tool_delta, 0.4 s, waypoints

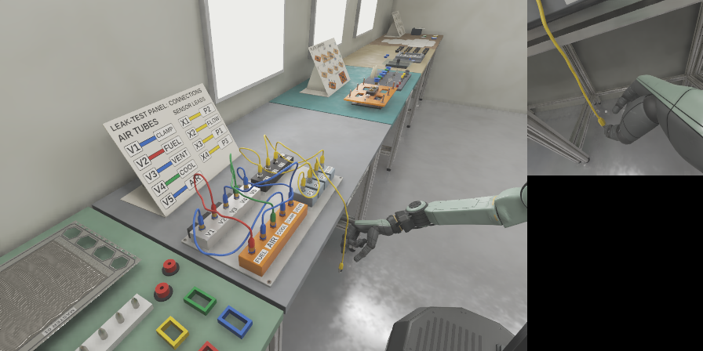R 292 781 698, -54 65 -54, -68 3 73, 17, tips 19 31 149, 20 81 150, 8 53 90, -13 48 80. Base. Camera 1410, -1 55 84, 100 2 0

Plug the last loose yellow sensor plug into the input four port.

R498508510507486487501t500500500i500500500m500499500r500500500 B500500500
